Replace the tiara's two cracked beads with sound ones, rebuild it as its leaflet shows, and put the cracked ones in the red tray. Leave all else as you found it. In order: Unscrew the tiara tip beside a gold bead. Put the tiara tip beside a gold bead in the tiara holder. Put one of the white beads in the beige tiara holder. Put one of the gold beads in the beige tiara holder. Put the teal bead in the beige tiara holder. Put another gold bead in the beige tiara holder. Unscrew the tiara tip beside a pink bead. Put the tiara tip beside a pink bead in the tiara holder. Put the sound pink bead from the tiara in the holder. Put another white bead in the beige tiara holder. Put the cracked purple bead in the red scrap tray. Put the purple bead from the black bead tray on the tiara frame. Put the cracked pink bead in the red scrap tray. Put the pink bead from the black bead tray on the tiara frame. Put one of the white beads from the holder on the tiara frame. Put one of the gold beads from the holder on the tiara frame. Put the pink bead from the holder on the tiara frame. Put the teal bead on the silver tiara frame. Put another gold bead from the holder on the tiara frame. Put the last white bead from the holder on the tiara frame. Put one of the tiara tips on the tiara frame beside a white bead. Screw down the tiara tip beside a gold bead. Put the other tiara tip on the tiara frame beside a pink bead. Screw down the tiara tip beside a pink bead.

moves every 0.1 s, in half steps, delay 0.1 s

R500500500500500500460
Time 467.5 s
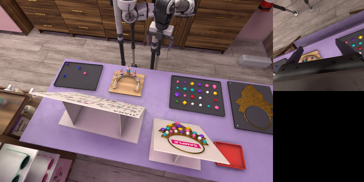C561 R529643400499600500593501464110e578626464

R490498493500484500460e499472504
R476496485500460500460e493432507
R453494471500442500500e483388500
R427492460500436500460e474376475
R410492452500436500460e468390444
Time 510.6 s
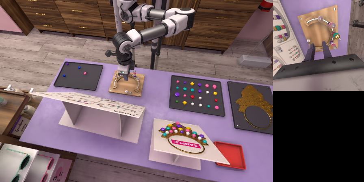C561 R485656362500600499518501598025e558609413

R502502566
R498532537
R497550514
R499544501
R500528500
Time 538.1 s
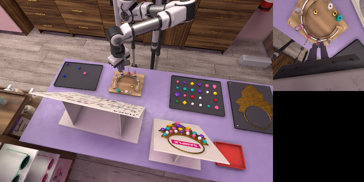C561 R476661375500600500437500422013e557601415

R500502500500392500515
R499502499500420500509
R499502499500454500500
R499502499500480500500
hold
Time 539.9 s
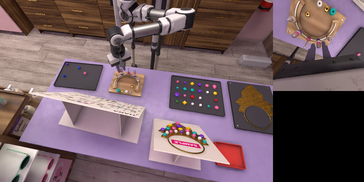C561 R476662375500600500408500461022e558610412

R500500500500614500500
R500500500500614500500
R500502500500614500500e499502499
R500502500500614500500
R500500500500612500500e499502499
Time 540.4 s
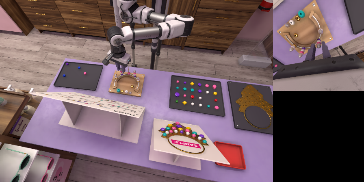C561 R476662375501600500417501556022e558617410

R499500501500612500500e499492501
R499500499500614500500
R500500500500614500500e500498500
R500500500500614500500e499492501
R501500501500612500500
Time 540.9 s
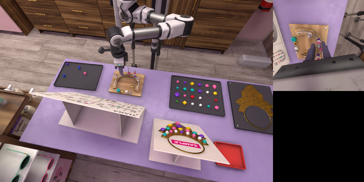C561 R476662374500600499502501600022e558617410

R499500501500612500500e499502499
R499500499500614500500e500496500
R500500500500614500500
R501500501500614500500e500502500
R501500501500614500500e500494503
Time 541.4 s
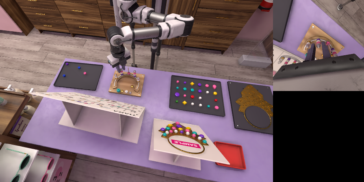C561 R476662374499600499585501553022e558617410

R501500501500612500500
R500498500500612500500e499500499
R500500500500614500500e501496501
R500500500499614499500
R500502500500608500478
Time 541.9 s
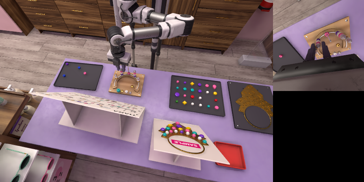C561 R476662374499600500590501457022e558617410

R500500497500580500500
R500500497500546500500
R500498500500518500500
hold
hold
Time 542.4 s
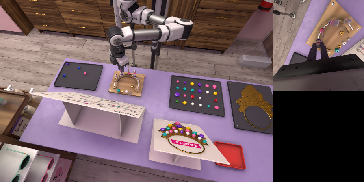C561 R476662374499600501559501419013e558621408

R501500499499500499500
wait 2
R500500497500456500500
R500500497500410500500
R501500499499386499500e506460514
R501500499499386499500
R501500499500384500500
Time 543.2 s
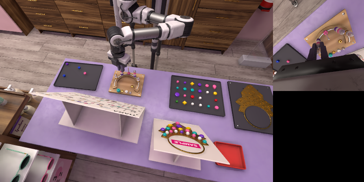C561 R476662374499600500590501456013e558617410

R501500499500384500500
R501498499500384500500
R501498499500386500500
R501500499500384500500
R501500499499384499500e493448516
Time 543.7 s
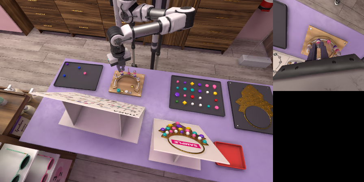C561 R476662375499600500586501551013e558608413

R501500499499384499500e494468509
R501500499500384500500e499490504
R501500499500384500500e497492503
R501500499500386500500e500500500
R501500499500386500500
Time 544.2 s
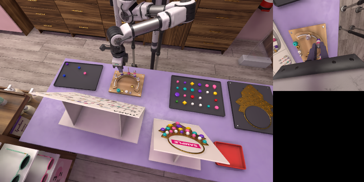C561 R476662375500600499503501600013e557601415

R501500499500386500500e501506499
R501500499500386500500e499498501
R501502499500386500500e503512497
R501502499500386500500e501500501
R501502499500386500500e501506499
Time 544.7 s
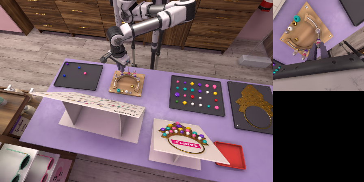C561 R476662375500600500417500556013e557601415

R501502499500386500500e499498501
R501502499500388500500e499496501
R501500499500388500500e500500500
R501500499500386500500e496492501
R501500499500386500500e500502500
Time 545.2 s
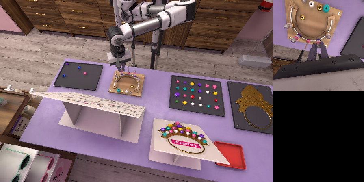C561 R476662375500600501408500462013e557601415

R503500500500386500500e499498501
R501500499500386500500
R501500499501392499514
R501500499501420499509e494484503
R501500499499454499500e503516494
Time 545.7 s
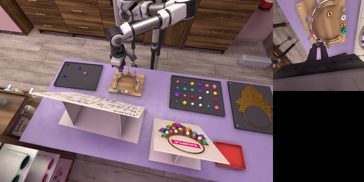C561 R476662375499600501482501402013e556597416

R501500499500480500500
hold
R500500500500500500500
hold
hold
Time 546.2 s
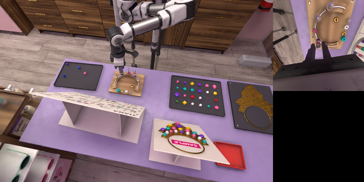C561 R476662374499600501503501400022e557599416

hold
R499500501500544500500
R499500501500590500500e505540486
R500500500500612500500
R499500499500612500500
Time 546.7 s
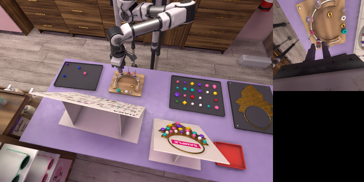C561 R476662375500600501464501407022e557603414

R500500500500614500500
R499500501500614500500
R500500500500614500500
R500500500500612500500e500542486
R500502500500612500500
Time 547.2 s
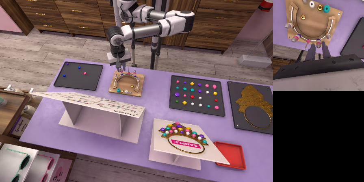C561 R476661375500600501402500480022e558613411

R500502500500614500500e500506497
R500500500500614500500
R500498500500614500500e499500499
R500500500500614500500e501490504
R501500499500612500500
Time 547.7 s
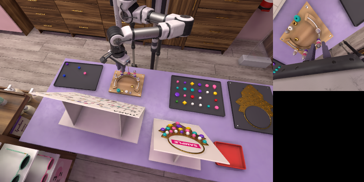C561 R476661375501600500430500571022e558617409

R501500501500612500500e501510499
R500500500500614500500e501498501
R500500500500614500500
R500500500500614500500e499504499
R500500500500614500500e499494501
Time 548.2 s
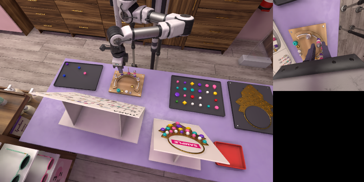C561 R476661375501600499522501598022e558616410

R500500500500612500500
R500500500500612500500e501498501
R500500500500614500500e497494500
R500500500500614500500
R500500500500614500500e500502500
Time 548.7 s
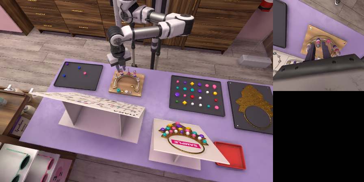C561 R476661374500600499594501535022e558616410

R499502499500612500500e497492500
R500500500500612500500
R500500500500614500500
R500500500500608500478
R500500500499580499500
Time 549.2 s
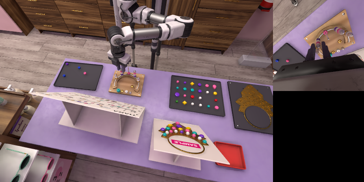C561 R476662374499600500580501440022e558619409

R500500500500546500500
R500500500500520500500
hold
hold
hold
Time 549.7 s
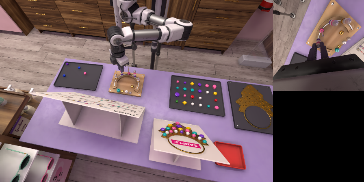C561 R476662374499600500558501419013e558623408

hold
R501500499500454500500
R501500499500410500500
R501500499500386500500
R501500499501384499500
R501500499501384499500e500456511
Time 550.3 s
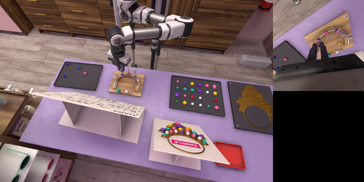C561 R476661374499600500593501464013e558619409

R501500499500384500500
R501500499499384499500
R501500496499384499500
R501500496500384500500
R500500497500384500500
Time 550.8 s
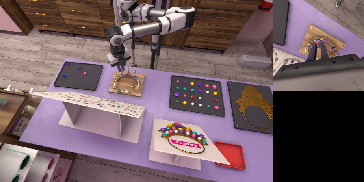C561 R476661375500600500580501559013e558608412

R501500496500384500500
R501500496499384499500e497482506
R503500497499384499500
R501500499500386500500e500498503
R501500499500386500500e501500501
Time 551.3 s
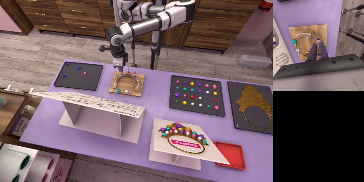C561 R476661375500600500493500600013e557601415

R500500497499384499500e500496500
R500500497499384499500e503500500
R500498497500384500500
R501498499500386500500e501502501
R501498499499386499500e503498503
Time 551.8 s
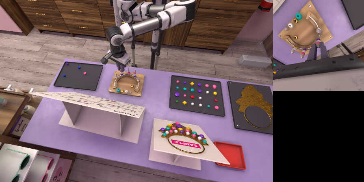C561 R476661375501600501412500548013e557601415

R500500497499386499500e500510494
R500500497499386499500e499496499
R500500497500386500500e500500500
R501500499500386500500e500498503
R501500499500386500500e500496503
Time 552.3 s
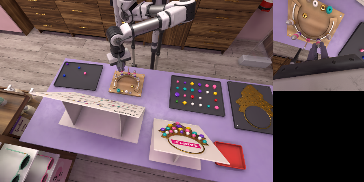C561 R476661375500600501412501452013e557601415

R501500499499386499500e504502501
R501500499499386499500
R501500499500392500514
R501500499500420500509e494472511
R503500497500454500500
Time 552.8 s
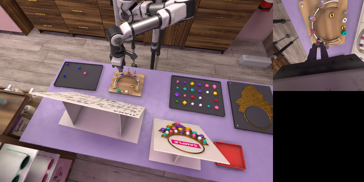C561 R475661375499600501489501401013e556598416

R503500497500482500500
R500500500500494500500
hold
hold
hold
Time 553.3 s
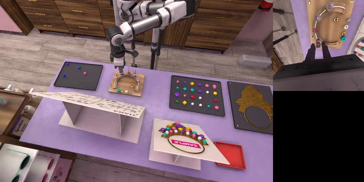C561 R476661374499600501503501400022e556596417

hold
R501500499500544500500
R501502499500590500500
R500502500500612500500
R500502500499614499500
R499500501499614499500e507546484
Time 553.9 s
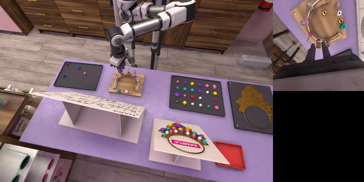C561 R476661374500600501447501415022e557602415

R500500500500614500500
R500502500500612500500
R499502501500612500500
R497500503500614500500
R499498501500614500500
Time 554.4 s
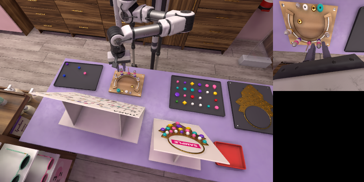C561 R476662375500600500400500499022e558612411

R500498500500614500500e500516494
R500500500500612500500e499500499
R500500500500612500500
R501500499500614500500e499502499
R500500497500614500500e501496501
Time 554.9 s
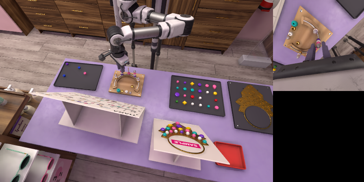C561 R476661375500600500445500584022e558617410

R500500500500612500500
R500500500500612500500e497494500
R500500500500614500500e499492501
R500498500500614500500
R500498500500614500500e500500500
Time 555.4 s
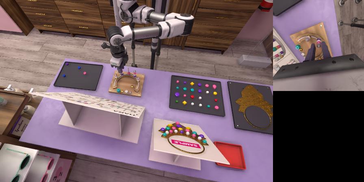C561 R476661374500600499541501591022e558616410

R500500500500614500500e501498501
R501500501500612500500e501500501
R500500500500612500500e499492501
R500502500500614500500
R500500500500614500500e500508497
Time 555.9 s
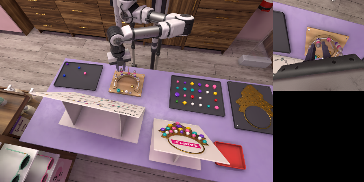C561 R476661374499600500599501516022e558616410

R500500500500614500500e501496501
R501500499500614500500
R501500501500608500478
R500500500500578500500
R500500500499546499500
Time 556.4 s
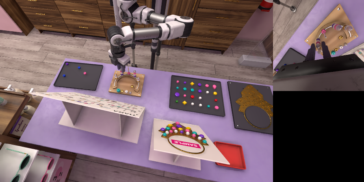C561 R476661374499600501569501427022e558619409

hold
R500500500500506500500
hold
hold
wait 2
R500500497500454500500e500476506
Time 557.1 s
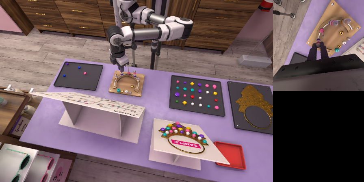C561 R476661375499600500558501419013e558620409

R500500497500408500500
R500500497500382500500
R501500499500380500500
R501500496500380500500
R500500497499380499500
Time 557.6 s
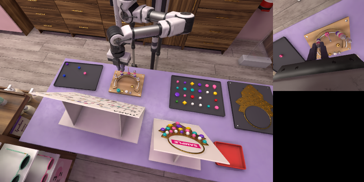C561 R476661374499600500597501476013e558613411

R500500497499380499500
R500500497499380499500
R500500497500380500500
R501500499500380500500e497472511
R501500499500380500500e499486507
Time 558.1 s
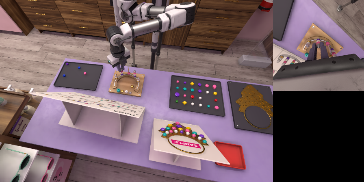C561 R476661375500600500570500571013e557603414

R501500499499380499500e501500501
R503500497499380499500e501500501
R503500497500382500500e501494504
R503500497500382500500e501498501
R501500499499382499500e497488503
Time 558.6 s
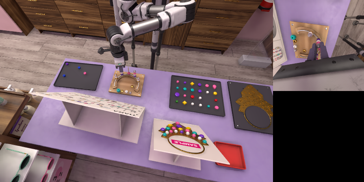C561 R476661375500600500474500597013e557601415

R501500499499382499500e499502499
R501500499500382500500e499496501
R501500499500382500500e501506499
R501500499500382500500e499496501
R501500499499382499500e501510496
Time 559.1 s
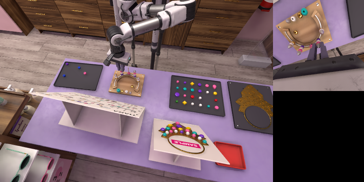C561 R476661375500600501404500527013e557601415

R501500499499382499500e501498501
R501500499500382500500e499502499
R500500500500382500500e499494501
R500500500500382500500e497502497
R501500499500388500500e500502500
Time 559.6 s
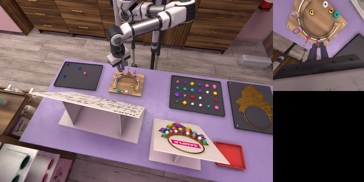C561 R476661375500600501428500431013e557601415

R500502500500418500500
R501500499500454500500
R503496500500482500500
R503490500500494500500
hold
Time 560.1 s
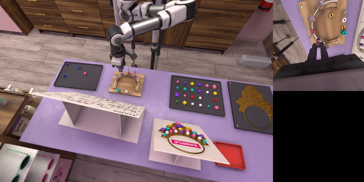C561 R476661375499600501481501402013e557600415

hold
hold
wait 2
R497492500
R500484497500502500500
R507484484500514500500
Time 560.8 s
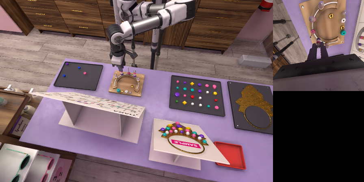C561 R476659374500600500481500402013e557599416

R517494469500528500500
R526514447500536500500
R535534433500536500500
R535554430500536500500e504554479
R532568439499536499500
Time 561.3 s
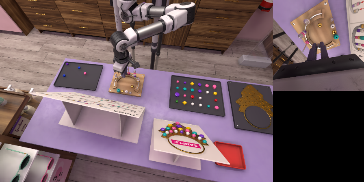C561 R482662363499600501457501410013e557604414

R519566460499536499500
R508554480499534499500
R501536493497522500500
R501522499499510501514
R500512500500502500513
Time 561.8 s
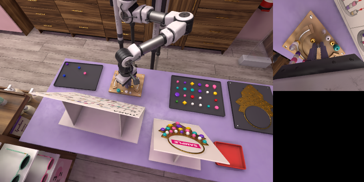C561 R485675356500600500435500424013e558614410

R499506501
hold
hold
hold
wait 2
R500482500
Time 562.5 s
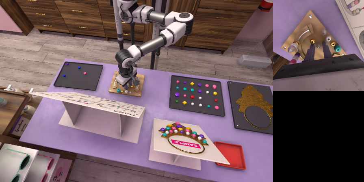C561 R485676356500600501435501424026e558615410

R499462504500506500500
R492436517500542500500
R483424534500582500500
R470428557500604500500e500490503
R460448575500608500500e501506499
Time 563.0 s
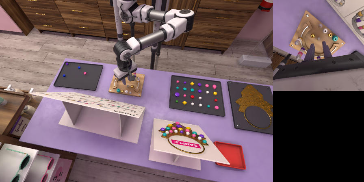C561 R483665359500600500416500445026e558611411

R461478571501608499500
R472502554501600499500
R483522531501564501500
R495532514501526501500
R499530504
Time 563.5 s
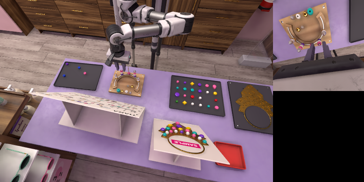C561 R476660374501600500403501526026e558615410

R499520501
R499510501
hold
hold
hold
